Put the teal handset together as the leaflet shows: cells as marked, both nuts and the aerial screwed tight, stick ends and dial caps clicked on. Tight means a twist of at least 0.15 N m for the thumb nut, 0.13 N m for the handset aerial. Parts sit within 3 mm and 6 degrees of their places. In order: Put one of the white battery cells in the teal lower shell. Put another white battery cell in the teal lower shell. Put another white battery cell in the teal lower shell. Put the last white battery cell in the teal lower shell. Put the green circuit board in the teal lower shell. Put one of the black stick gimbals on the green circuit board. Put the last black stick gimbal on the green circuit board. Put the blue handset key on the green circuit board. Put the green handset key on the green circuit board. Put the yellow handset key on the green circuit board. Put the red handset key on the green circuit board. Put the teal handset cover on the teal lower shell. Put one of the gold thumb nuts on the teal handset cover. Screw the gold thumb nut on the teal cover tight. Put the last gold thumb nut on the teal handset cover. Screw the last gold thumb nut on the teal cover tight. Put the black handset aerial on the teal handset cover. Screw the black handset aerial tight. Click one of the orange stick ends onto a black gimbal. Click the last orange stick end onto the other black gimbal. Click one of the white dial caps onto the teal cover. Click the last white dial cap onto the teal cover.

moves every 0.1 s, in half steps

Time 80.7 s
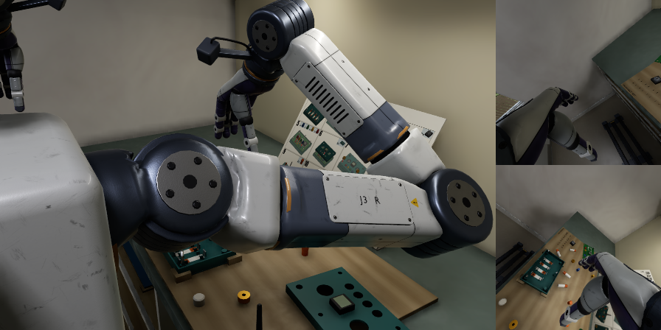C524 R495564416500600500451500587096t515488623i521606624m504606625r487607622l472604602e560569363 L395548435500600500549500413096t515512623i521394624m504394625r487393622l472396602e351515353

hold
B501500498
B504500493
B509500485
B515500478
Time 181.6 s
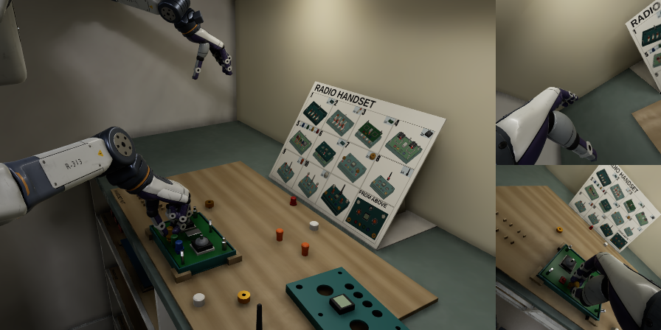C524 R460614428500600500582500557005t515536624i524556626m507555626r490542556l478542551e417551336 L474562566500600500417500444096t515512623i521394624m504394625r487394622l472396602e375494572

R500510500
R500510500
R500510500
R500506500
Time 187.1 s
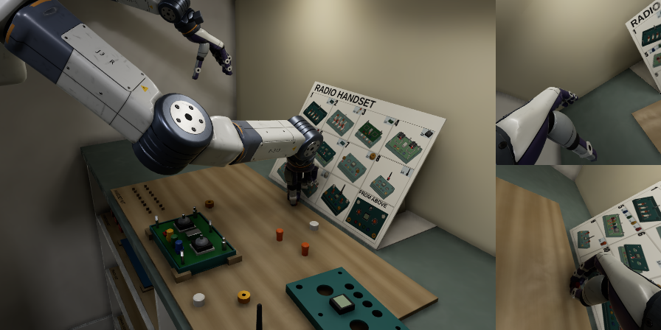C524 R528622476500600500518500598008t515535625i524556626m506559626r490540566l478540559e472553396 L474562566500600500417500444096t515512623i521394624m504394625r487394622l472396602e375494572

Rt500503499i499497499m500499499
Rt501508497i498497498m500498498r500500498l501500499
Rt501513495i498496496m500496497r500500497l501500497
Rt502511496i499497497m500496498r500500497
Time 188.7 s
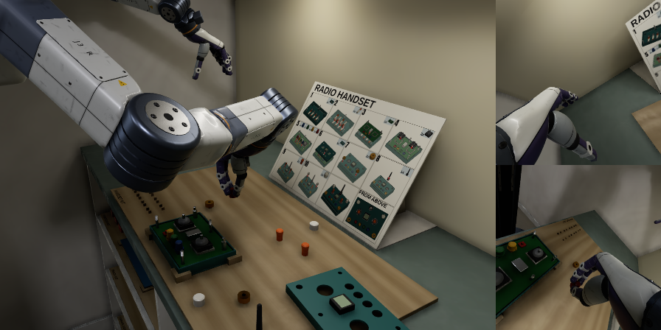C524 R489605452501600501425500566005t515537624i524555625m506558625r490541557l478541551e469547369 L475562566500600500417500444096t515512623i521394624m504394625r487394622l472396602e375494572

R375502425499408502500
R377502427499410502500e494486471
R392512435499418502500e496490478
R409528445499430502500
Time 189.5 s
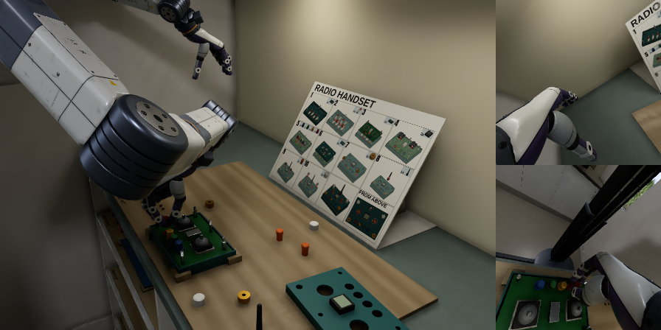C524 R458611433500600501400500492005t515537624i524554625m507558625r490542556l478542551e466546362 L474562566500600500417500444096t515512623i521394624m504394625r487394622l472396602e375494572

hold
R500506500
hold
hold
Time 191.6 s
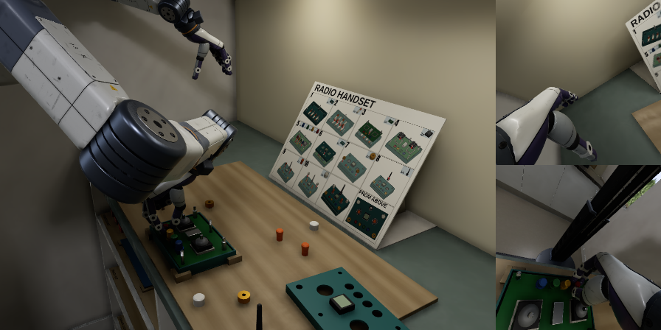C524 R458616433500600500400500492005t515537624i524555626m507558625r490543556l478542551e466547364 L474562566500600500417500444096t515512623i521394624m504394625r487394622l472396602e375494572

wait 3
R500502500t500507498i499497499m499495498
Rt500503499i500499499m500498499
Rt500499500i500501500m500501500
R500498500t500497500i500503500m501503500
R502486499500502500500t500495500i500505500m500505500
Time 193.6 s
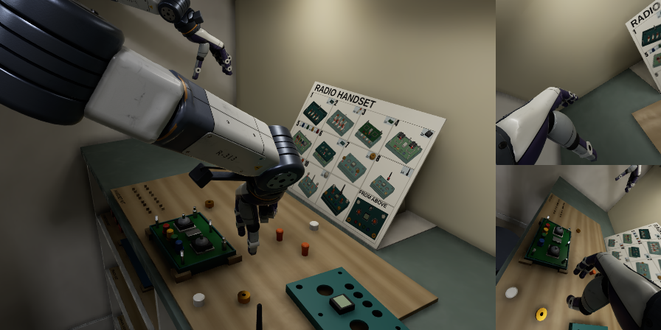C524 R503605404500600500492500600043t515518624i524576626m507576625r490541565l479540559e459514334 L474562566500600500417500444096t515512623i521394624m504394625r487394622l472396602e375494572

R605502431499604498500r500499501
R598502435500598500500
R592502437500594500500
R578504447499582498500
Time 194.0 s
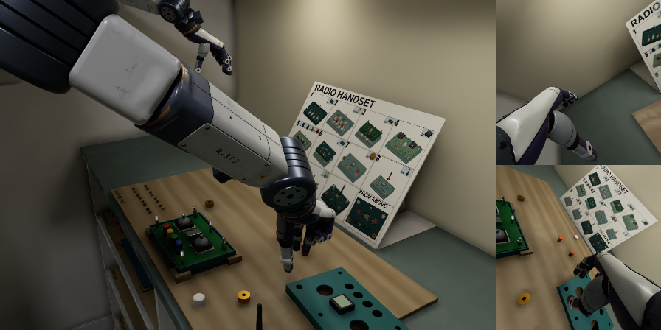C524 R519605393499600500546501589043t515518624i524576626m507576625r490540566l478539560e459507333 L474562566500600500417500444096t515512623i521394624m504394625r487394622l472396602e375494572

R565506457499568498500
R554508464499556498500
R551512467500552500500
R551528467500552500500
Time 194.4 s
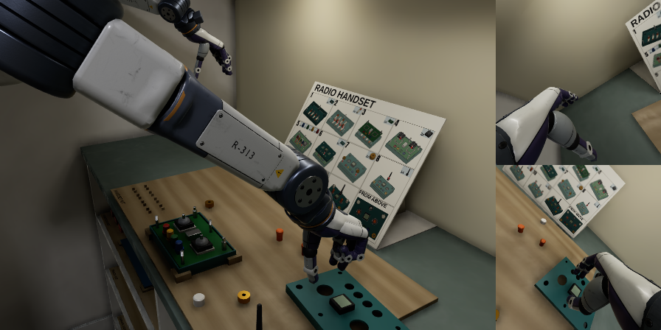C524 R532607385500600500580500559043t515518624i524576626m507576625r490540566l478539560e460508334 L474562566500600500417500444096t515512623i521394624m504394625r487394622l472396602e375494572

R549544467500552500500
R533546476500536500500
R518534489499518498500
R505520496
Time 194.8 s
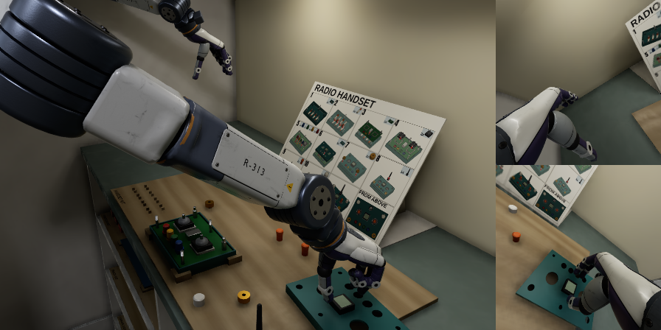C524 R538614381500600500591500542043t515518624i524576626m507576625r490540566l478539560e460517336 L475562566500600500417500444096t515512623i521394624m504394625r487394622l472396602e375494572

R500512500
hold
hold
hold
hold
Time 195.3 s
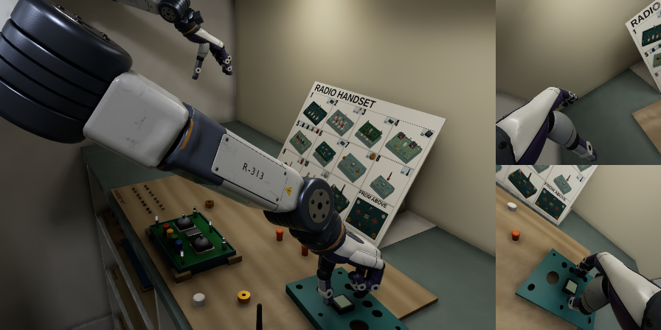C524 R538615381500600500591500541043t515518624i524576626m507576625r490540566l478539560e459518336 L475562566500600500417500444096t515512623i521394624m504394625r487394622l472396602e375494572

Re489516497
Re482526495
Re476536494
Re474540497
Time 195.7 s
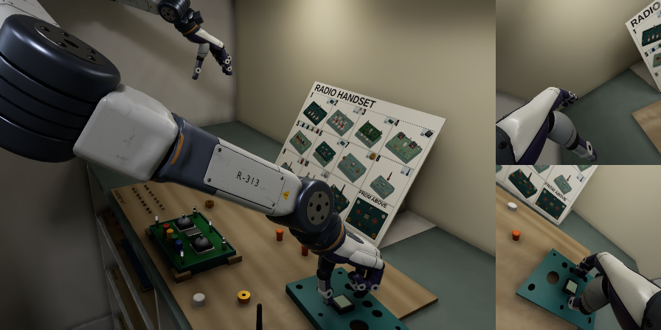C524 R538615381500600500591500541043t515518624i524576626m507576625r490540566l478539560e457522335 L474562566500600500417500444096t515512623i521394624m504394625r487394622l472396602e375494572

Re468548499
Re465556502
Re462562506
Re462566513
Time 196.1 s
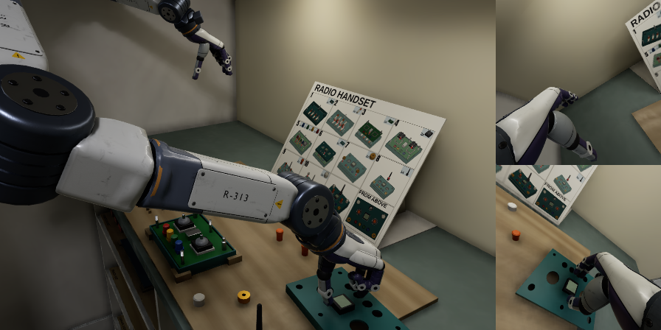C524 R538615381500600500591500541043t515518624i524576626m507576625r490540566l478539560e450532336 L474562566500600500417500444096t515512623i521394624m504394625r487394622l472396602e375494572

Re460570520
Re462574527
Re462574536
Re466574543
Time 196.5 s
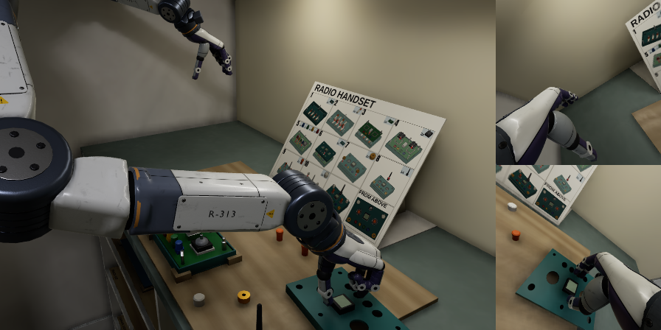C524 R538615381500600500591500541043t515518624i524576626m507576625r490540566l478539560e443546340 L474562566500600500417500444096t515512623i521394624m504394625r487394622l472396602e375494572

Re469574550
Re476562548
hold
hold
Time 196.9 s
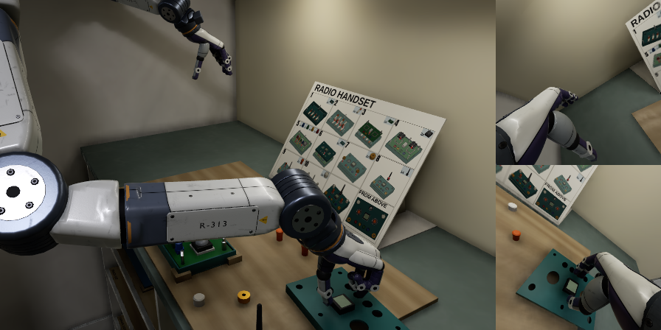C524 R538615381500600500591500541043t515518624i524576626m507576625r490540566l478539560e438557348 L474562566500600500417500444096t515512623i521394624m504394625r487394622l472396602e375494572

R500500500
hold
hold
R500510500t500505500i500494500m500496500
R498520501
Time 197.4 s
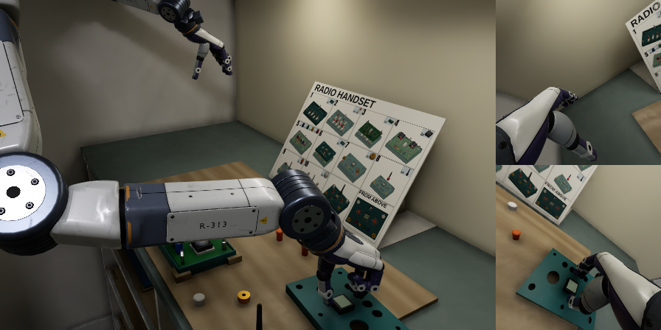C524 R538615381500600500591500541041t515519624i524574626m507575625r490540566l478539560e438557348 L474562566500600500417500444096t515512623i521394624m504394625r487394622l472396602e375494572

R498524501501502502500t500505500i500494500m500496501
R500518500t500504500i500494500m500496501
Rt500504500i500494500m500495500
Rt500504500i499499500m500494500
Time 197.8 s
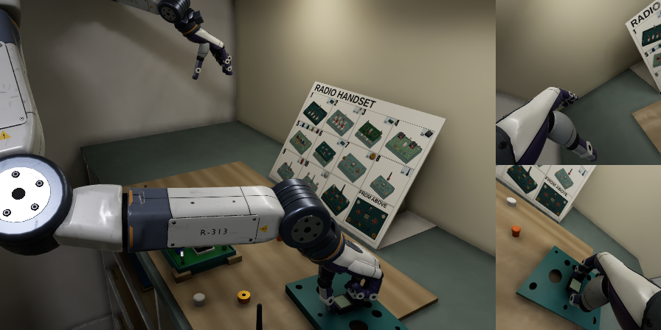C524 R538619381499600500591500540029t515524624i524567626m507569626r490540566l478539560e438558350 L475562566500600500417500444096t515512623i521394624m504394625r487394622l472396602e375494572

Rt500499500m500494500
Rt500501500i499497500m500499500
Rt500511497i499492498m500496497r500500499l500501498
Rt502522494i499488497m499492496r500500497l501500497
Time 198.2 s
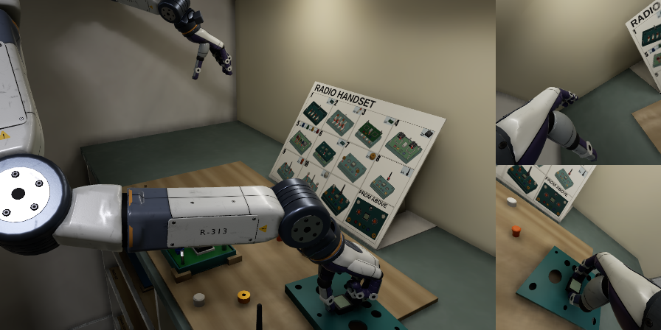C524 R538619381500600500591500541026t515525624i523566626m507566625r490540565l478539559e438558350 L474562566500600500417500444096t515512623i521394624m504394625r487394622l472396602e375494572

Rt502527491i499486495m499489495l501501497
R500500500r500500497l501501497
Ri498486496m500489496r500500497
R500494500l500500498
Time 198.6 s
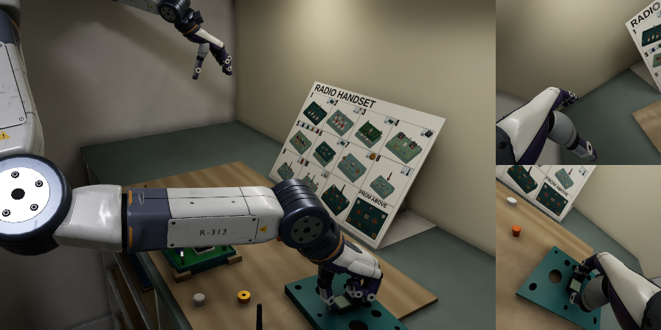C524 R538619381500600500591500540025t515526624i524565626m507566625r490540561l479540555e438558350 L474562566500600500417500444096t515512623i521394624m504394625r487394622l472396602e375494572

R500482500r500500497l500500498
R491458507500488500500
R478434517500470500500t503525492r500501497l500501498
R459424530500444500500
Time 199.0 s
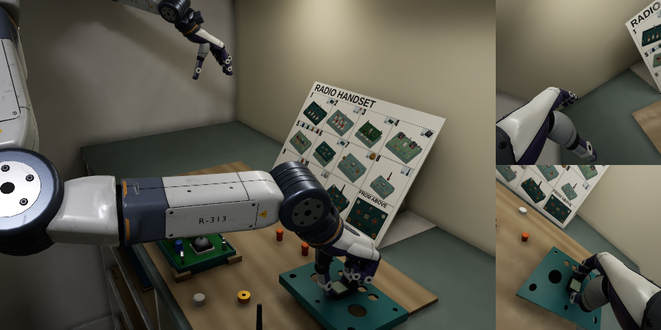C524 R535611383500600500586500551025t515526624i524566626m507566625r490541558l478541553e438555346 L475562566500600500417500444096t515512623i521394624m504394625r487394622l472396602e375494572

R440428544500418500500i498485495r500501498l500501498e503456458
R426444554500400500500
R420460562502392499500
R420476562501390502500r500501499l500501499
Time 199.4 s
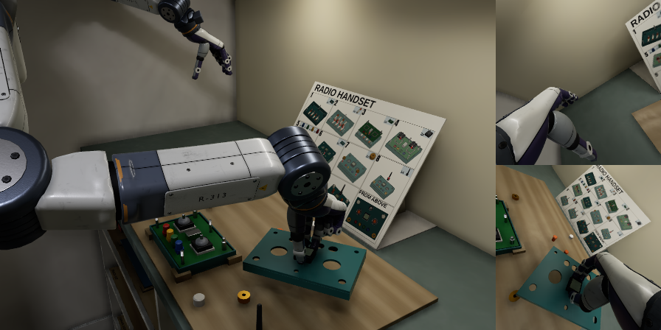C524 R521601393501600499539501592024t515526624i524565626m507566625r490541557l478541552e439548340 L474562566500600500417500444096t515512623i521394624m504394625r487394622l472396602e375494572

R418488563501390502500
R418494563501388502500
R418498563502388501500t504525492r499501499
R419500560501390502500
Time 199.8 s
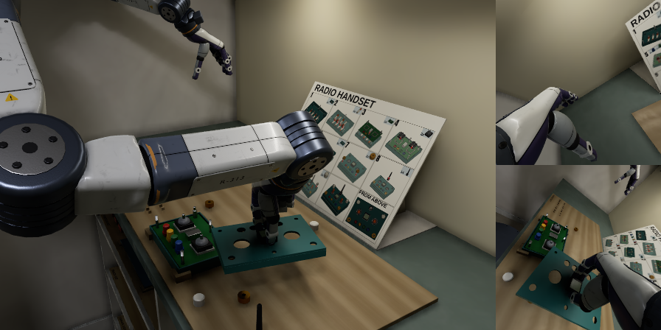C524 R506600404501600499468501595024t515526624i524565626m507566625r490542556l478542551e446545342 L474562566500600500417500444096t515512623i521394624m504394625r487394622l472396602e375494572

R417500561501390502500
R418500563501390502500
R420498562501390502500
R420498562501390502500
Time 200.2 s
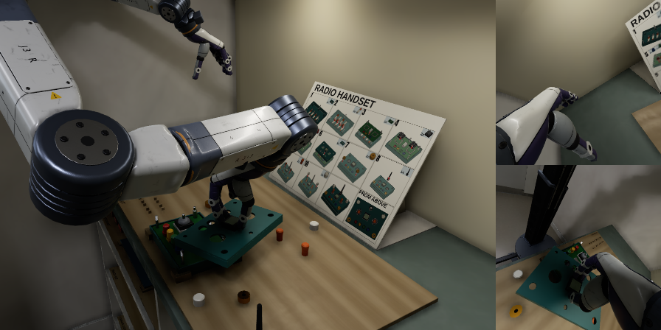C524 R493600414501600499419501559024t516526624i524565626m507566625r489542556l478542551e455546350 L475562566500600500417500444096t515512623i521394624m504394625r487394622l472396602e375494572

R418498563500390500500e559492556
R418500563500390500500e570474555
R421498560500394500500e575462560
R430504553499404502500e565476567
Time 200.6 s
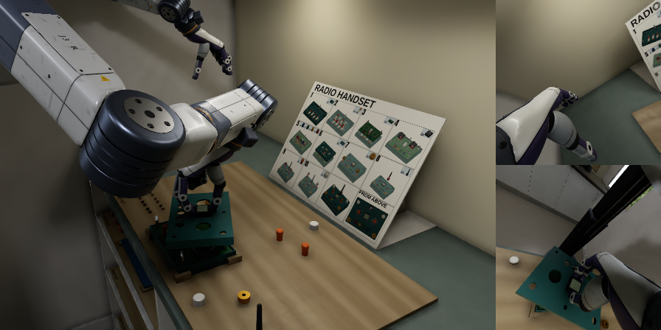C524 R476600427502600500401502483024t516526624i524565626m507566625r489542556l478542551e467544360 L475562566500600500417500444096t515512623i521394624m504394625r487394622l472396602e375494572

R440512544501420502500e550486565
R458518528500444500500e533492549
R476518517500468500500e519494530
R491514507e510494514
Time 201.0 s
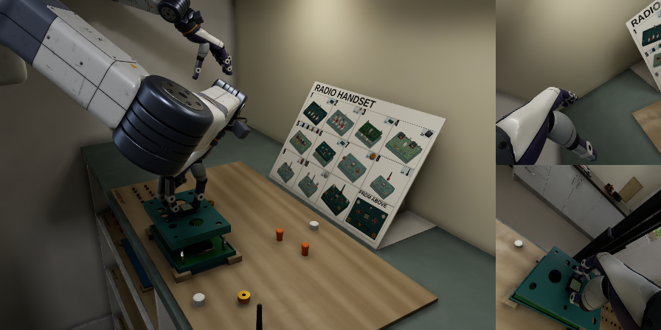C524 R468603432502600500413501451024t516526624i524565626m507566625r489542556l478542551e474541370 L474562566500600500417500444096t515512623i521394624m504394625r487394622l472396602e375494572

R498510501
hold
R500502500501500502500
R500502500
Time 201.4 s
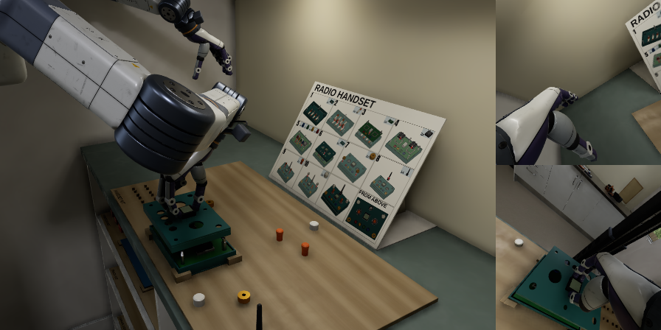C524 R468604432501600500413501451024t516526624i524565626m507566625r489542556l478542551e474541371 L475562566500600500417500444096t515512623i521394624m504394625r487394622l472396602e375494572

hold
hold
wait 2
R502502499
R506506498
